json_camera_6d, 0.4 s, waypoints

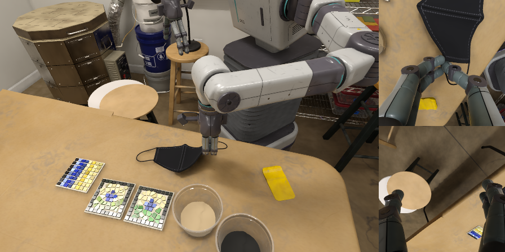R -55 -305 814, 5 71 70, 48 60 -64, 126, tips 0 -75 146, 12 74 147, -12 74 147. L 58 66 644, 4 74 67, 5 -67 74, 0, tips 0 8 147, 12 -3 148, -12 -3 148. Camera 1310, -5 -72 -70
{"right": {"position": [-0.055, -0.305, 0.814], "rotation": [0.875, -0.367, 0.315, 0.481, 0.596, -0.643], "gripper": 0.126, "thumb": [0.000, -0.075, 0.146], "index": [0.012, 0.074, 0.147], "middle": [-0.012, 0.074, 0.147]}, "left": {"position": [0.058, 0.066, 0.644], "rotation": [-0.998, -0.004, 0.069, 0.054, -0.674, 0.737], "gripper": 0.000, "thumb": [0.000, 0.008, 0.147], "index": [0.012, -0.003, 0.148], "middle": [-0.012, -0.003, 0.148]}}

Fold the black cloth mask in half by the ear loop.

{"right": {"position": [-0.055, -0.305, 0.814], "rotation": [0.875, -0.366, 0.316, 0.481, 0.596, -0.643], "gripper": 0.126, "thumb": [0.000, -0.075, 0.146], "index": [0.012, 0.074, 0.147], "middle": [-0.012, 0.074, 0.147]}, "left": {"position": [-0.018, 0.041, 0.620], "rotation": [-0.996, 0.012, 0.084, 0.058, -0.618, 0.784], "gripper": 0.000, "thumb": [0.000, 0.004, 0.145], "index": [0.012, 0.001, 0.146], "middle": [-0.012, 0.001, 0.146]}}
